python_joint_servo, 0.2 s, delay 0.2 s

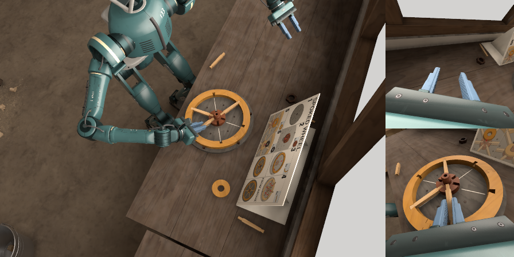R joints 67 58 -70 96 -59 55 -57, 509 -157 850, 16 79 -58, 98 -20 1, 12. L joints 124 82 -122 107 -105 38 24, 555 404 938, 81 -13 -58, -16 -99 0, 46. Torso joints 255. Base. Camera 1000 -524 2081, -37 24 -90, 73 67 -12
right.servo_j([1.175, 1.009, -1.220, 1.671, -1.036, 0.955, -0.987])
right.gripper.move(0.012)
left.servo_j([2.171, 1.433, -2.137, 1.870, -1.827, 0.665, 0.415])
left.gripper.move(0.046)
torso.move(0.255)
base.move(0.000, 0.000, 0.000)

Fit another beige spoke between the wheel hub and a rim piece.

right.servo_j([1.182, 1.011, -1.231, 1.667, -1.026, 0.951, -0.997])
right.gripper.move(0.000)
